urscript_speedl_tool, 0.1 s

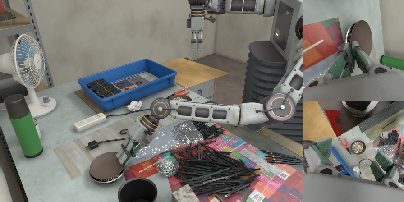R 197 404 1211, 0 100 0, -15 0 -99, 112. L -141 644 716, -64 71 -30, -63 -70 -32, 6. Camera 1416, -3 50 87, 100 6 0

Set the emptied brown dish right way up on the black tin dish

speedl(in_tool([0.000, 0.000, 0.000, 0.00, 0.00, 0.00]), a=5) # right
rq_move(0) # right
speedl(in_tool([0.002, -0.016, 0.009, 0.00, 0.00, 0.00]), a=5) # left
rq_move(255) # left
